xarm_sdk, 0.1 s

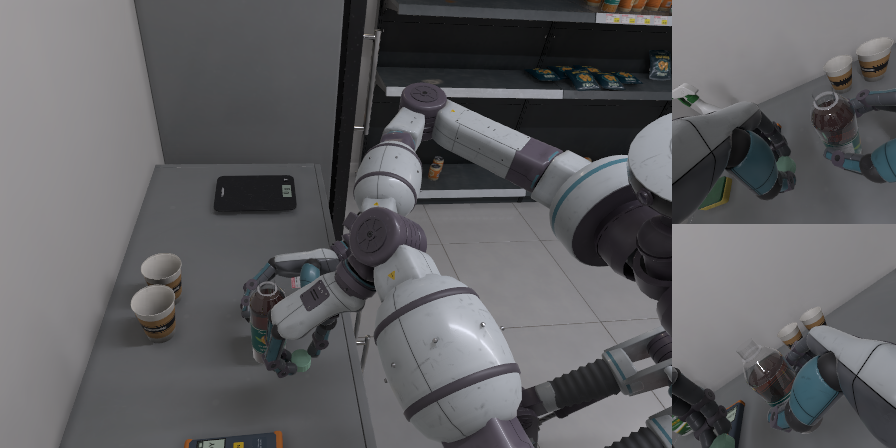R 816 -56 972, 46 78 -42, 86 -50 1, 63, tips 22 17 153, 30 100 155, 6 100 154. L 770 46 1001, 0 -1 -100, -95 -31 0, 25, tips 22 -34 153, 30 -79 154, 6 -79 154. Camera 815 488 1618, -15 -77 -62, -99 13 7
right.set_servo_cartesian([815.8, -55.7, 972.2, 179.1, -64.8, 60.5])
right.set_gripper_position(449)
right.move_thumb(21.8, 16.8, 153.1)
right.move_index(29.7, 100.0, 154.6)
right.move_middle(6.0, 100.1, 154.5)
left.set_servo_cartesian([770.3, 46.1, 1000.7, -180.0, -0.6, -72.0])
left.set_gripper_position(175)
left.move_thumb(21.9, -34.3, 152.9)
left.move_index(30.0, -79.2, 154.0)
left.move_middle(5.6, -79.2, 154.4)

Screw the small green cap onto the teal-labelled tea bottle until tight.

right.set_servo_cartesian([815.7, -56.3, 972.5, 179.2, -64.9, 60.5])
right.set_gripper_position(325)
right.move_thumb(21.8, 30.8, 152.1)
right.move_index(29.7, 91.0, 153.6)
right.move_middle(6.0, 95.6, 153.7)
left.set_servo_cartesian([770.3, 46.3, 1058.7, -180.0, -0.1, -55.0])
left.set_gripper_position(69)
left.move_thumb(22.8, -47.3, 149.9)
left.move_index(29.1, -71.3, 152.1)
left.move_middle(5.8, -73.3, 152.5)
